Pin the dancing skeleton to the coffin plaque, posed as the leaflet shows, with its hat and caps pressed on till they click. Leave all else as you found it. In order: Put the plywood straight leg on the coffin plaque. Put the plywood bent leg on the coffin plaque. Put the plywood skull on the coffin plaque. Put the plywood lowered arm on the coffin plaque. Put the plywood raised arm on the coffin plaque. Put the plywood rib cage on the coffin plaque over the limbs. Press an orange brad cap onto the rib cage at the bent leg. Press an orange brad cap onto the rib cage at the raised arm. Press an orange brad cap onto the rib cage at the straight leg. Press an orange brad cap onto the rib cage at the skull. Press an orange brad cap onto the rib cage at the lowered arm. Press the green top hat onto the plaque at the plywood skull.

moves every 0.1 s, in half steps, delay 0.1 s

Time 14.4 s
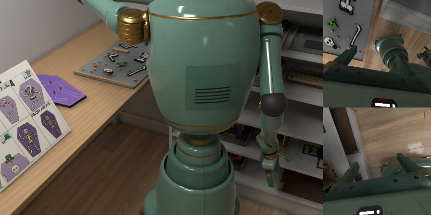C534 R623799551529596501457514411110e595680520 L499681633499600500591501459110e427616626

B499497475
B499498483
B500498492
hold
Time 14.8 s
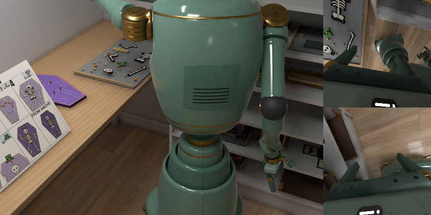C534 R624799544529596499450514414110e594680516 L507681636499600501588501452110e435616634

hold
hold
hold
hold
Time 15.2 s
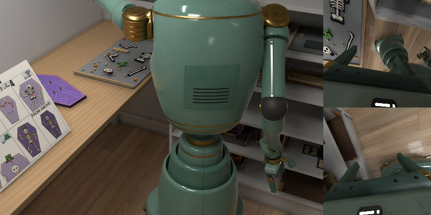C534 R624799544529596499450514415110e594680516 L507681636499600501587501451110e435616635

E501500
E513496
E536490
E567482
E598473
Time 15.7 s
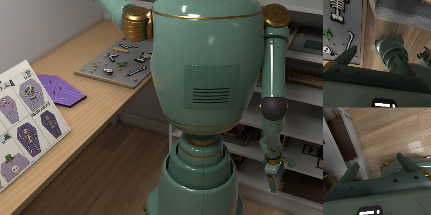C534 R624799544529596499450514415110e594680516 L507681636499600501587501451110e435616635

E625466
E645460
E659456
E664455
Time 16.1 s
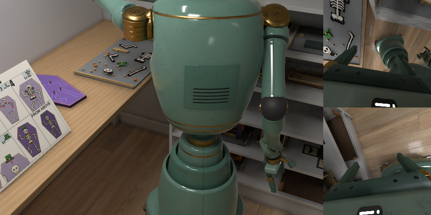C534 R624799544529596499450514415110e594680516 L507681636499600501587501451110e435616635

E662455
E651459
E631464
E606471
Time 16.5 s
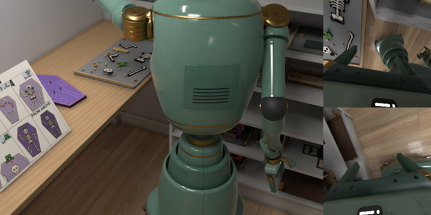C534 R624799544529596499450514415110e594680516 L507681636499600501587501451110e435616635

E574479
hold
hold
hold
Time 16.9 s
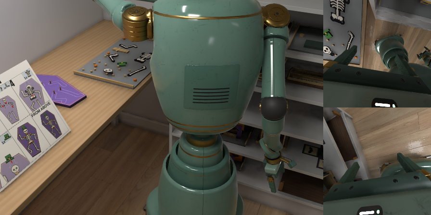C534 R624799544529596499450514415110e594680516 L507681636499600501587501451110e435616635

hold
hold
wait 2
L489508504500502500460
L473520509500506500460
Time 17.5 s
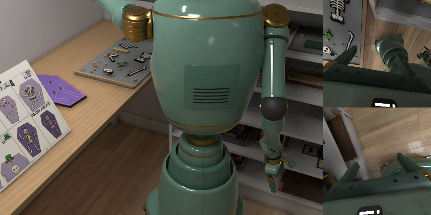C534 R624799544529596499450514415110e594680516 L507681636499600501587501451110e435616635

L447538512500510500460
L425554513500516500460
L400566513500520500460
L384570511501524502485
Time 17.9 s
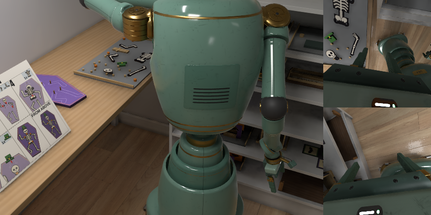C534 R624799544529596499450514415110e594680516 L497689639500600500584500445038e426624628

L390568501501522502500
L408562492501518502500
L437548490501512502500
L463530491501508502500
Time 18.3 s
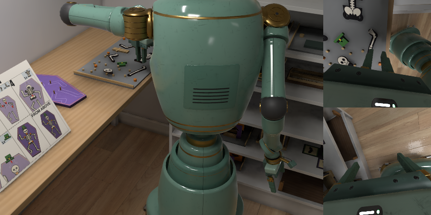C534 R624799544529596499450514415110e594680516 L475703639500600500574500433023e411633609

L484522496
L496520498
L502516499500500500500
L502508499
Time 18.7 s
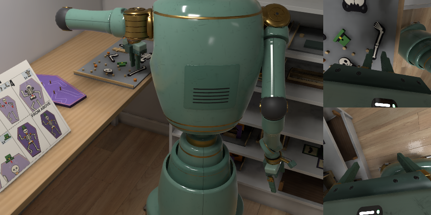C534 R624799544529596499450514415110e594680516 L470709638499600501572501430023e408636604

L500502500
L500500500
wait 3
L501500502
L499502505
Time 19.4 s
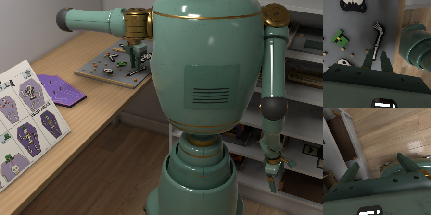C534 R624799544529596499450514415110e594680516 L470710638499600500572501430023e409636605

L498504508
L499506505
L501510502
L500512500
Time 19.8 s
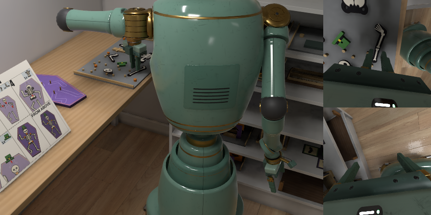C534 R624799544529596499450514415110e594680516 L470712639499600500571501430023e409637605

L500510500
L500510500
L499510498
L499510498
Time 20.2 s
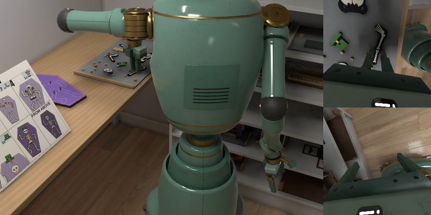C534 R624799544529596499450514415110e594680516 L470714639499600500572501430023e409638606

L500508500
L502506499
L502502499
hold
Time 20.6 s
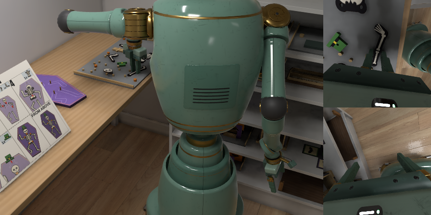C534 R624799544529596499450514415110e594680516 L470716639499600500572501430023e409639606

L500498500500500500477
hold
hold
hold
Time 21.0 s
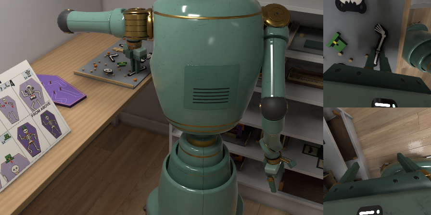C534 R624799544529596499450514415110e594680516 L470716639499600500572501430015e409639606

hold
L500496500
L500492500
hold
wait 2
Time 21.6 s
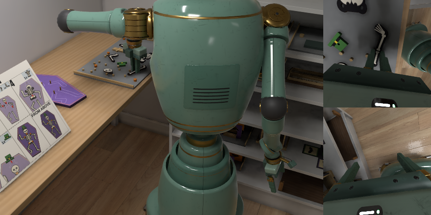C534 R624799544529596499450514415110e594680516 L470715639499600500572501430015e409638606

L499488498
L499476498
L492460498500504500500
L481452499500508500500
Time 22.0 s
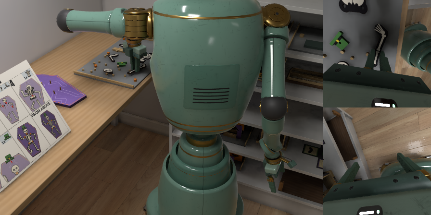C534 R624799544529596499450514415110e594680516 L469712639499600501571501430015e409637605

L458462494500516500500
L432478490500526500500
L405490483500536500500
L387496475500546500500
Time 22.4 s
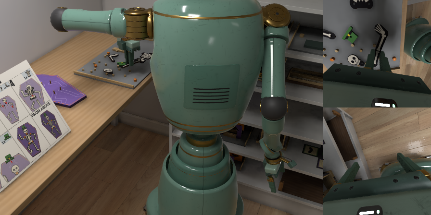C534 R624799544529596499450514415110e594680516 L461705638500600501563501422015e405633596

L380502463498552501500
L379502454499554503500
L386502445501554502500
L391502438501554502500e507482390
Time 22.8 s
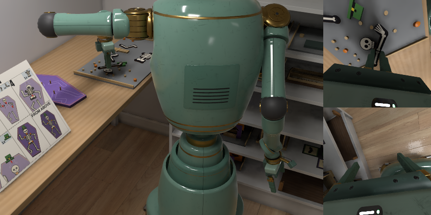C534 R624799544529596499450514415110e594680516 L436705631500600501531501405015e400629572

L399500428501554502500e517490396
L412498421500554500500
L421498414498554501500
L427498408498552501500e535490404
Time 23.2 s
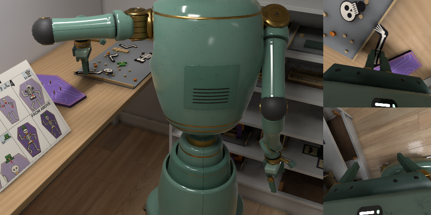C534 R624799544529596499450514415110e594680516 L414705617500600501492501400015e403626549

L442498414500546500500e538500416
L454498427500538500500e535502432
L468498447499528503500e525500456
L482500469499518503500e516502475
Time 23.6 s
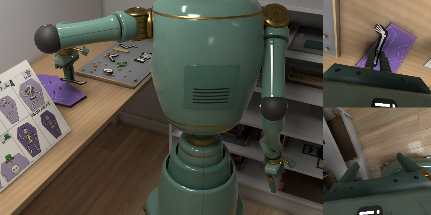C534 R624799544529596499450514415110e594680516 L401705599501600501460502408015e411625531

L492510486
L497518495
L500514500
L500508500
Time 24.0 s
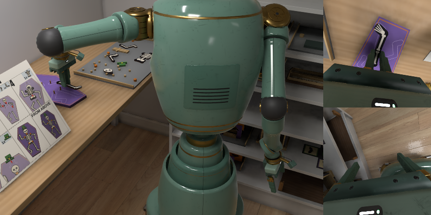C534 R624799544529596499450514415110e594680516 L399706595500600501453501412015e413626528

hold
hold
hold
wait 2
L503502501
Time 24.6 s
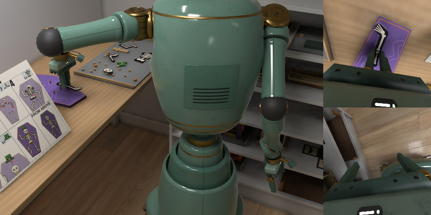C534 R624799544529596499450514415110e594680516 L399708595500600501453501412015e412626528

L504506500501500497500
L506508499
L504508500
L503508501
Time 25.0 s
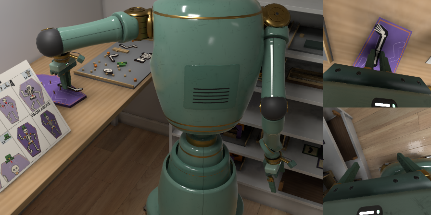C534 R624799544529596499450514415110e594680516 L399709595501600501453502412015e412626528

L500510500
L500510500
L501510502
L503512501
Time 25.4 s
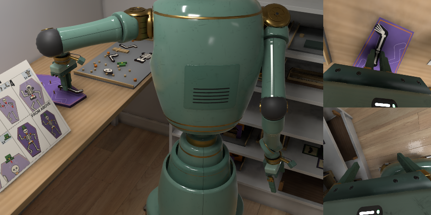C534 R624799544529596499450514415110e594680516 L399711595500600501453501412015e412626529

L503512501
L501512502
L501510502
L501508502e499510503
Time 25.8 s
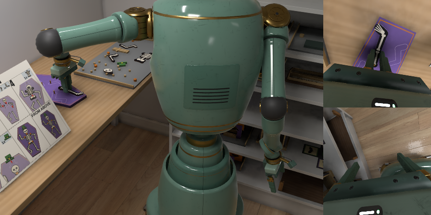C534 R624799544529596499450514415110e594680516 L399713595501600501453502412015e411627530

hold
L500500500500500500515
L500498500501500502508
hold
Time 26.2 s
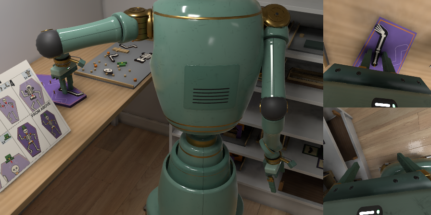C534 R624799544529596499450514415110e594680516 L400714595501600501453501412025e411628530

hold
hold
hold
L500488500
L501476502
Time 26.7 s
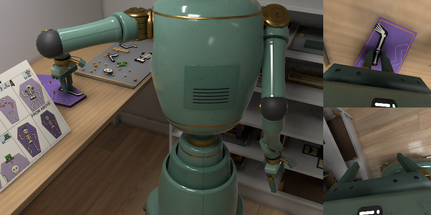C534 R624799544529596499450514415110e594680516 L399714595501600501453501412023e412628530

L503462505500496500500
L507456512500490500500
L515466531499478498500
L522482552499466498500
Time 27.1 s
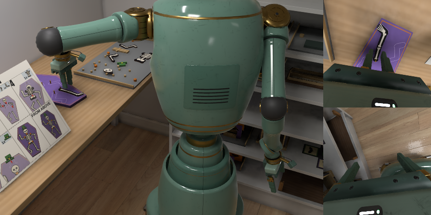C534 R624799544529596499450514415110e594680516 L400707596500600501456502410023e412625529

L528494574500450500500
L534500589500438500500e462506584
L540500599500432500500e463512597
L542498605500430500500e469516603
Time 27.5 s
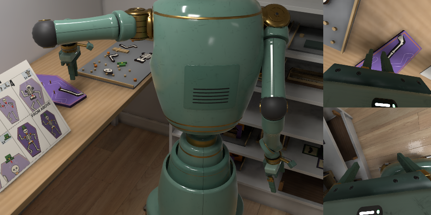C534 R624799544529596499450514415110e594680516 L406705610501600501489501401023e405624542

L543500604500428500500
L543500604500426500500
L542500603500426500500
L544500602501428502500
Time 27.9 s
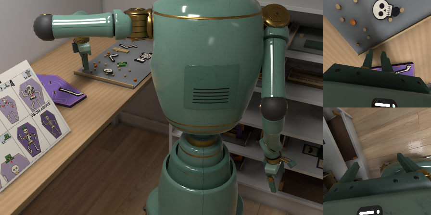C534 R624799544529596499450514415110e594680516 L415705632500600501541501409023e400627565

L545500603501428502500
L544500606502428499500
L543498607502428499500e527508609
L543498607501426502500e535504606
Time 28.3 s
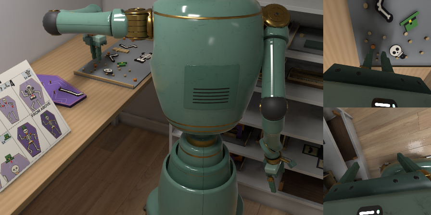C534 R624799544529596499450514415110e594680516 L425705654499600500581501442023e402632588

L543496607501426502500
L546500605503428501500
L543500604503428501500
L542500603503428501500
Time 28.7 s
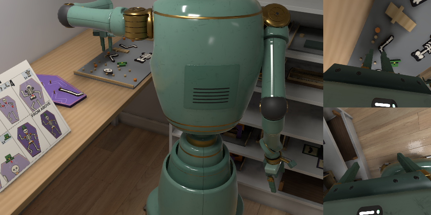C534 R624799544529596499450514415110e594680516 L435705677499600499600501491023e412634611

L540500602503428501500
L538500598501430502500
L533500590501438502500
L526504575503450501500
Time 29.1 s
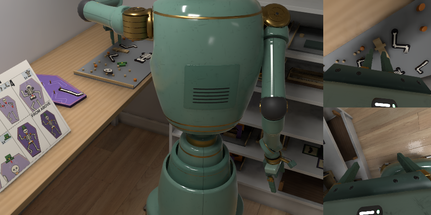C534 R624799544529596499450514415110e594680516 L444705699499600499590501543023e428635630

L516512553503466501500
L509522532503480501500
L502524515503490501500
L498522504
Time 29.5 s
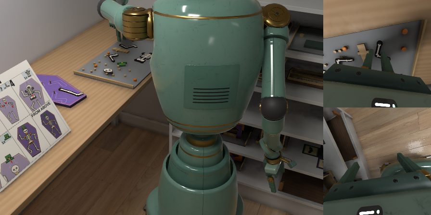C534 R624799544529596499450514415110e594680516 L449708711500600498576501565023e445638640

L497514499
L498506501
L498500501
hold
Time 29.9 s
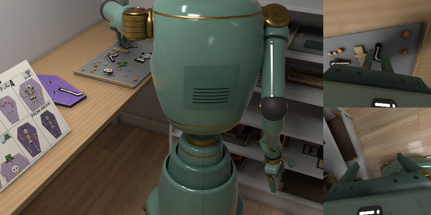C534 R624799544529596499450514415110e594680516 L449711711500600499575501567023e446640641

hold
hold
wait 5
L501500497
L503502498
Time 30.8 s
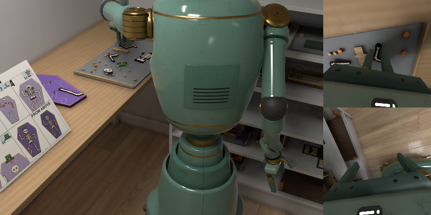C534 R624799544529596499450514415110e594680516 L449711711499600499575501566023e446640641

L503506498
L502510499
L500510500
L500510500
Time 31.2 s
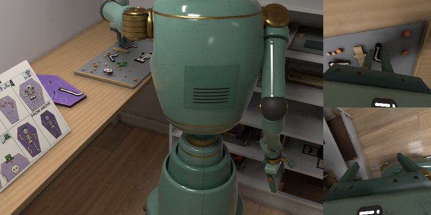C534 R624799544529596499450514415110e594680516 L449712711499600499575501566023e446641640

L502510499
L501512497
L500508500
L498504501
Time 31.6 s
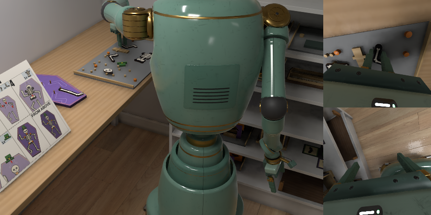C534 R624799544529596499450514415110e594680516 L449715711499600499575501566023e447642641

hold
L500500500
L500500500500500500477
hold
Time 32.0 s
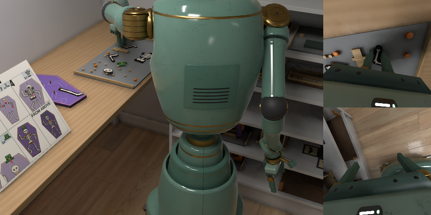C534 R624799544529596499450514415110e594680516 L449716711499600499575501566023e448642641

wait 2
L500498500
L500494500
L502492499
hold
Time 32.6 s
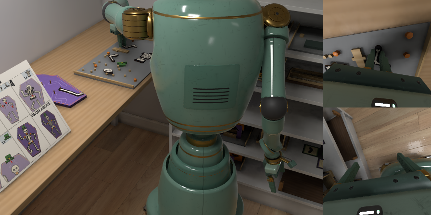C534 R624799544529596499450514415110e594680516 L449715711500600499575501566015e448642641

hold
L500496500
L500488500
L500476500
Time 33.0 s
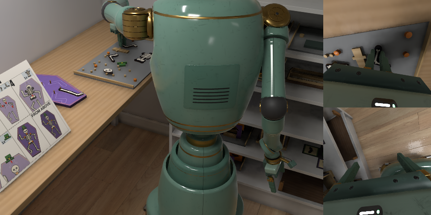C534 R624799544529596499450514415110e594680516 L449714711499600499575501566015e448642641

L497462495
L495452487500502500500e463464487
L485458469500506500500
L473474449499508498500
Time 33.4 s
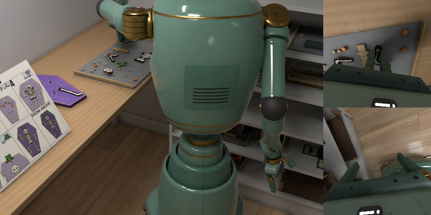C534 R624799544529596499450514415110e594680516 L448706710499600500576501566015e443637639

L460488426499510498500
L453496405497512499500
L448498392497514499500
L446500388497516499500
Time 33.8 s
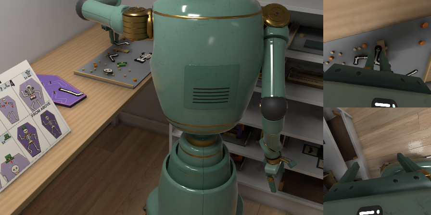C534 R624799544529596499450514415110e594680516 L440704693499600500580501559015e424633627

L445502384497516499500
L447502383497516499500
L447500383499516498500
L445500384499516498500
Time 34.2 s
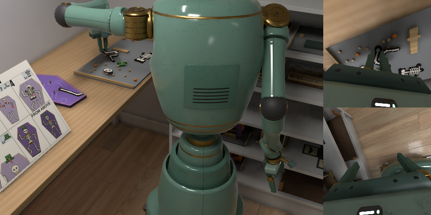C534 R624799544529596499450514415110e594680516 L428704669499600500587501549015e408632604

L445502384497516499500
L444504385498518501500
L442502386498516501500
L441498384497516499500
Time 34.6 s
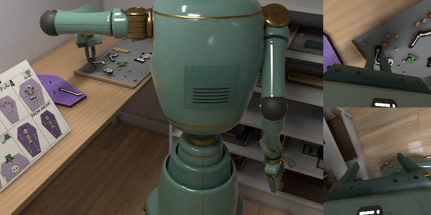C534 R624799544529596499450514415110e594680516 L417705645499600500592501538015e401630580

L440498387497516499500e505490384
L441498389500516500500e516496387
L445500387500516500500e525496387
L445498384498516501500e533490392
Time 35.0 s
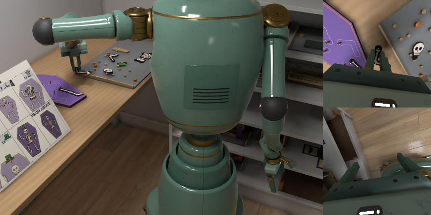C534 R624799544529596499450514415110e594680516 L404704621500600500596500527015e402627554

L446498386498516501500e539494402
L448500392497514499500e542500412
L452502408497512499500e539504427
L459502424500512500500
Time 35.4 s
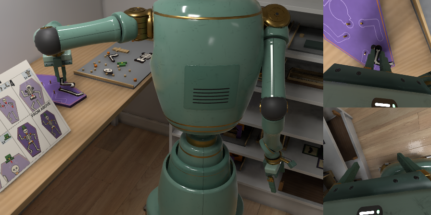C534 R624799544529596499450514415110e594680516 L393704598500600500599500517015e410627533

L471504445498508501500
L483510466498504501500
L489516485
L494520497
